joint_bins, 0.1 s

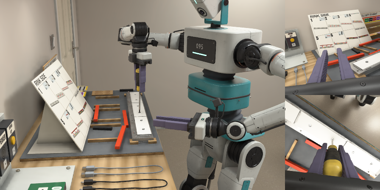R joints 96 39 -79 119 -79 100 -102, 368 -132 152, 1 0 -100, -6 100 0, 29. L joints -1 82 -34 119 -135 -27 16, 465 213 130, 69 -72 0, -72 -69 0, 24. Torso joints 399. Base. Camera 972 1128 531, -42 -86 -28, -90 44 -1

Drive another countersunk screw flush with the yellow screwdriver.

132 128 124 127 130 125 168 37 128 128 128 128 128 128 128 48 128 128 128 128
